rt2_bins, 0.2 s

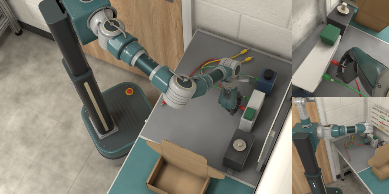R 431 -511 42, 39 -10 -92, -79 -55 -27, 1, tips 17 34 107, 18 56 109, 6 43 74, -10 40 66, -21 39 60. Base. Camera -145 -1154 1845, 13 44 -89, 88 -46 -10

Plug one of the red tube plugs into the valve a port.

0 128 128 128 128 128 128 255 128 129 128 128 127 128 128 128 128 128 128 128 128 128 128 128 128 128
